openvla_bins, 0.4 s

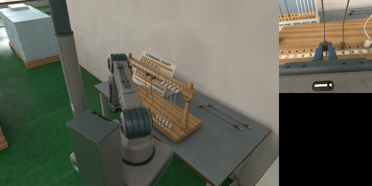R -2 80 1456, 72 -4 69, 64 42 -64, 13. Base. Camera 977, 0 -83 -55

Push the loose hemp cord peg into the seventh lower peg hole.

142 119 137 128 128 128 0 128 128 128
